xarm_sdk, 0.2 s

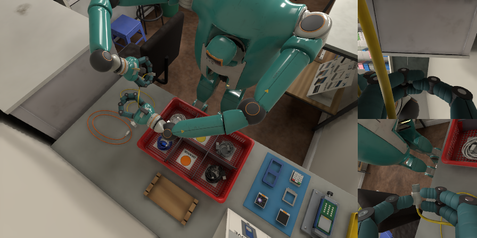R 339 -225 1000, -63 25 -74, 77 33 -54, 10, tips 0 -15 129, 12 12 131, -12 12 131. L 508 -242 1012, 1 -99 14, 100 1 1, 0, tips 0 2 126, 12 2 128, -12 2 128. Base. Camera 707 174 1620, -37 -26 -89, -56 83 -1
right.set_servo_cartesian([338.6, -225.5, 1000.3, -143.6, -24.0, 96.8])
right.set_gripper_position(66)
right.move_thumb(0.0, -14.7, 128.8)
right.move_index(11.5, 12.1, 131.2)
right.move_middle(-11.5, 12.4, 131.0)
left.set_servo_cartesian([508.3, -241.5, 1011.7, 3.4, 81.9, -86.1])
left.set_gripper_position(0)
left.move_thumb(0.0, 1.9, 125.8)
left.move_index(11.5, 1.8, 128.2)
left.move_middle(-11.5, 1.7, 128.3)
base.move(0.0, 0.0, 0.0)

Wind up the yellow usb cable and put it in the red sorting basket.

right.set_servo_cartesian([350.1, -274.2, 984.7, -143.4, -7.0, 102.7])
right.set_gripper_position(0)
right.move_thumb(0.0, -11.1, 126.3)
right.move_index(11.5, 8.2, 128.9)
right.move_middle(-11.5, 9.5, 129.2)
left.set_servo_cartesian([508.4, -241.4, 1011.2, 2.4, 82.0, -87.2])
left.set_gripper_position(3)
left.move_thumb(0.0, -12.1, 115.8)
left.move_index(11.5, 14.6, 119.2)
left.move_middle(-11.5, 14.3, 119.2)
base.move(0.2, -0.1, 0.0)
